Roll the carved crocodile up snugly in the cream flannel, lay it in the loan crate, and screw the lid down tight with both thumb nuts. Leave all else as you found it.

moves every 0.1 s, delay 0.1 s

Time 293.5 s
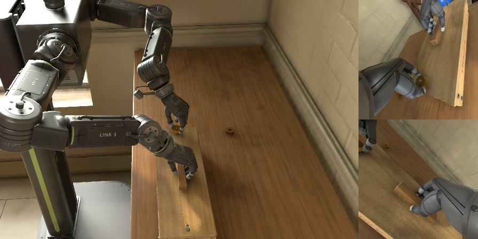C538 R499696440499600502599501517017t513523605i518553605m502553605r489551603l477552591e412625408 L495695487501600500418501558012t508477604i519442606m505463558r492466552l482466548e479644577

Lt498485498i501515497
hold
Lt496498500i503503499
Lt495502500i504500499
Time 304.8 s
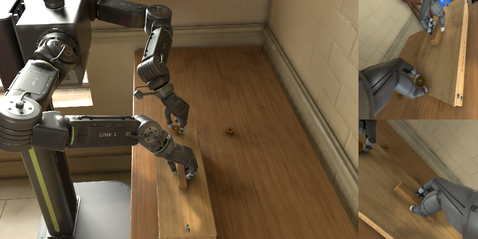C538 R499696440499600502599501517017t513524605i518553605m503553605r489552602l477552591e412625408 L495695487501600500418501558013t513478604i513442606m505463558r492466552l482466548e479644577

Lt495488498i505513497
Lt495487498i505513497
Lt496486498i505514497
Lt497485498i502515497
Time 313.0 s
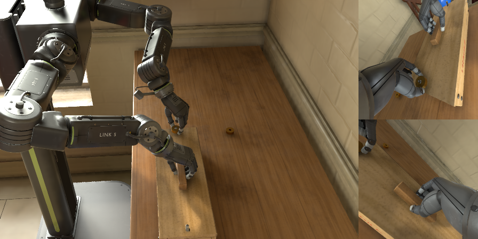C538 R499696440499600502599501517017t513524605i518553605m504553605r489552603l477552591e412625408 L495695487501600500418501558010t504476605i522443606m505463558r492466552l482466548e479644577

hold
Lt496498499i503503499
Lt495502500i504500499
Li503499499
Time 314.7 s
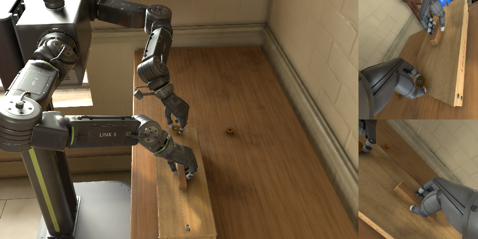C538 R499696440499600502599501517017t513524605i518553605m504553605r489552603l477552591e412625408 L495695487501600500418501558013t510478604i516442606m505463558r492466552l482466548e478644577

Rt502522493m500495498r500498500 Lt496486497i504514496
Lt497485498i502515496
Li500515496
Rt502522492r500497499 Lt496497500i503504500
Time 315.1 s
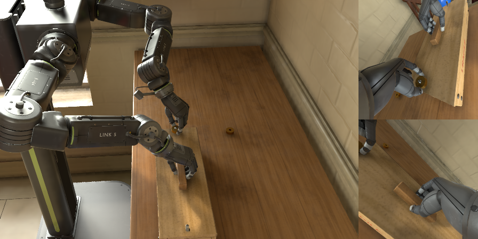C538 R499696440499600502599501517017t513523605i518553605m504553605r489552603l477552591e412625408 L495695487501600500418501558006t501473604i525445606m505463558r492466552l482466548e478644577

Lt495501500i503501500
Lt495502500i503499500
Lt499504500i500497500
Lt506507500i494494500
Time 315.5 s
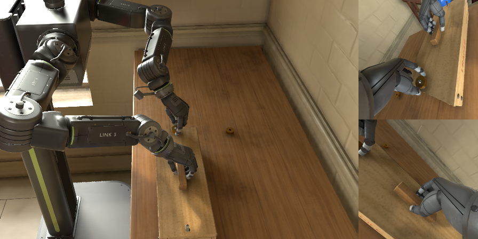C538 R499696440499600502599501517017t513524605i518553605m504553605r489552603l477552591e412625408 L495695487501600500418501558008t496475604i528445606m505463558r492466552l482466548e478644577

Lt514508500i487493500
Lt516507499i485495499
Lt512502499i490499499
Lt506495499i496506499
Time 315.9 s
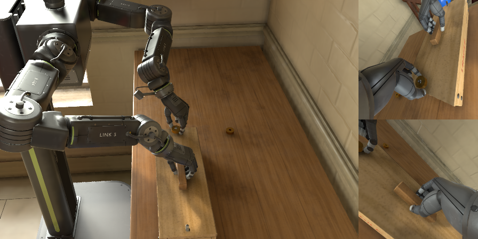C538 R499696440499600502599501517017t513524605i518553605m504553605r489552603l477552591e412625408 L495695487501600500418501558019t512482604i513438605m505463558r492466552l482466548e478644577

Lt502488498i500511498
Lt500487498i501513498
Lt498489498
Lt497490498i502512498
Lt497489497i504512497
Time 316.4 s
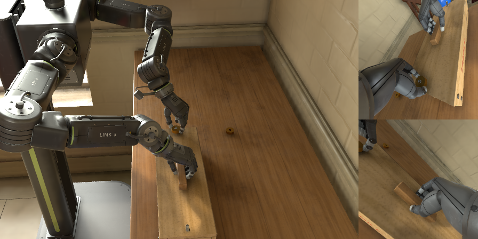C538 R499696440499600502599501517017t513524605i518553605m504553605r489552603l477552591e412625408 L495695487501600500418501558013t513478604i512441606m505463558r492466552l482466548e478644577

Lt496488498i505513497
Lt495487498i505513497
Lt495486498i504514497
Lt497485498i503515497
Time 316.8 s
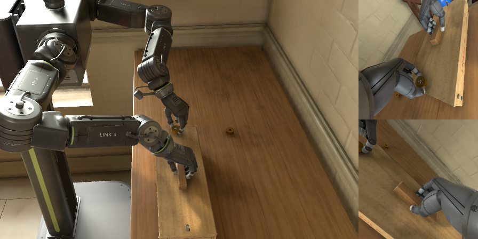C538 R499696440499600502599501517017t513524605i518553605m504553605r489552603l477552591e412625408 L495695487501600500418501558011t506476605i520443606m505463558r492466552l482466548e479644577

Lt498485498
Li499514497
Lt496499499i503503499
Lt495502499i504500499
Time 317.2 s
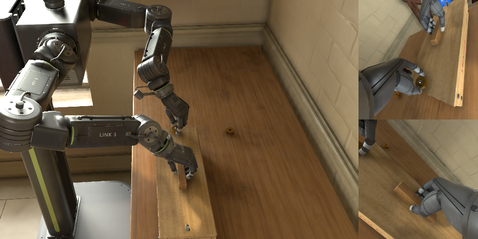C538 R499696440499600502599501517017t513524605i518553605m504553605r489552603l477552591e412625408 L495695487501600500418501558005t499472604i526446606m505463558r492466552l482466548e479644577

Lt496504500i502498499
Lt503507500i497495500
Lt511508500i490493500
Rt501522492r501497499 Lt516507500i484493500
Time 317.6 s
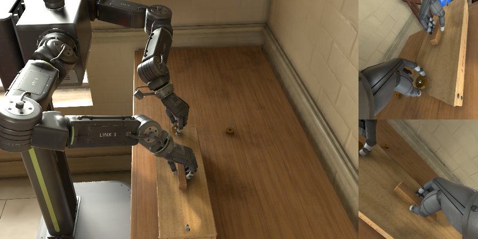C538 R499696440499600502599501517017t513524605i518553605m504553605r489552603l477552591e412625408 L495695487501600500418501558016t504479604i522440605m505463558r492466552l482466548e478644577

Lt514503500i487497500
Lt508498500i493503500
Lt503491499i499510499
Lt501487498i502514498
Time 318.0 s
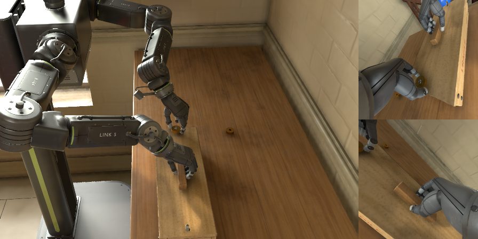C538 R499696440499600502599501517017t513524605i518553605m504553605r489552603l477552591e412625408 L495695487501600500418501558015t514479604i512440606m505463558r492466552l482466548e478644577

Lt498489498
Li502512497
Lt497489497i503512497
Lt496489497i504513497
Lt495488497i505513497
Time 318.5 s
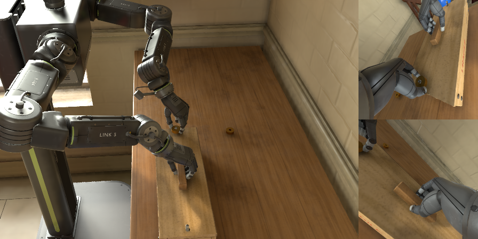C538 R499696440499600502599501517017t513524605i518553605m504553605r490552603l477552591e412625408 L495695487501600500418501558013t511478604i515442606m505463558r492466552l482466548e478644577

Lt495487498i504514497
Lt496486498i503515497
Lt498485498i502515496
hold
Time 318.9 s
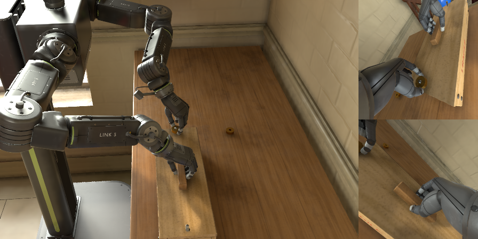C538 R499696440499600502599501517017t513524605i518553605m504553605r490552603l477552591e412625408 L495695487501600500418501558008t502475604i524445606m505463558r492466552l482466548e478644577

Lt496497500i502504499
Lt495501500i503500500
Lt495502500i503499500
Lt500505500i499496500
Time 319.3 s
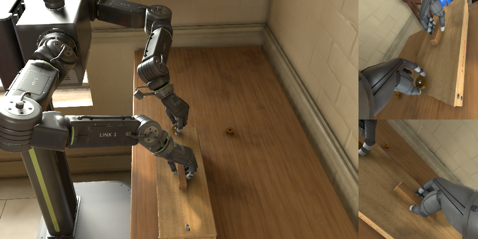C538 R499696440499600502599501517017t513524605i518553605m504553605r490552603l477552591e412625408 L495695487501600500418501558007t496474604i529446606m505463558r492466552l482466548e478644577

Lt508508500i492493500
Lt515508500i486493500
Lt516506500i486495500
Lt510500499i491501499
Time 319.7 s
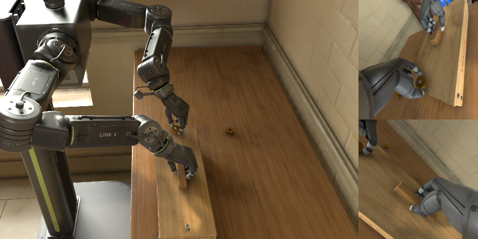C538 R499696440499600502599501517017t513524605i518553605m504553605r490552603l477552591e412625408 L495695487501600500418501558019t510482605i516438606m505463558r492466552l482466548e478644577

Lt505493499i497508499
Lt501488498i500513498
Lt498488498i502513498
hold
Lt498489497i503512497
